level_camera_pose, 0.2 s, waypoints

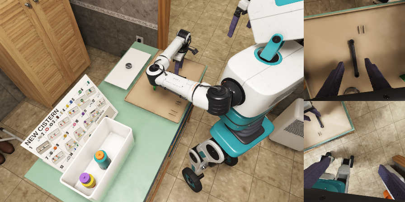R 456 670 893, 0 100 0, 84 0 54, 128. L 165 958 880, 0 100 0, -46 0 -89, 54. Base. Camera 1849, 0 83 55, 100 0 0
R614667473500600500584500554128 L541740470500600500454500411054 B500500500

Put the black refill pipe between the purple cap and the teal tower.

L541745470500600500455500411035
